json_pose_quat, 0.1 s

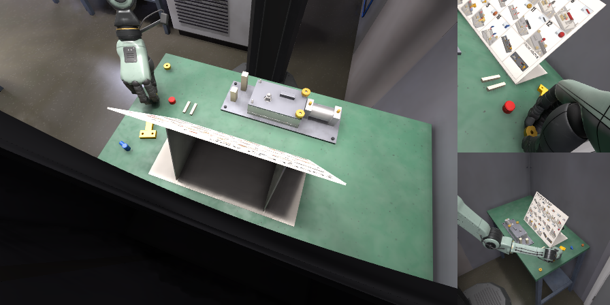R 630 -255 840, 3 1 -100, 93 37 3, 14, tips 20 38 148, 31 72 150, 8 72 150, -13 52 67. Base. Camera 978 136 1405, -37 -14 -92, -33 94 -1
{"arm": {"position": [0.630, -0.255, 0.840], "rotation": [0.009, 0.559, 0.829, 0.014], "gripper": 0.014, "thumb": [0.020, 0.038, 0.148], "index": [0.031, 0.072, 0.150], "middle": [0.008, 0.072, 0.150], "ring": [-0.013, 0.052, 0.067]}, "base": [0.000, 0.000, 0.000]}

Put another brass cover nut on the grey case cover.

{"arm": {"position": [0.630, -0.255, 0.844], "gripper": 0.001, "thumb": [0.020, 0.051, 0.145], "index": [0.030, 0.066, 0.148], "middle": [0.007, 0.065, 0.147], "ring": [-0.013, 0.051, 0.068]}}
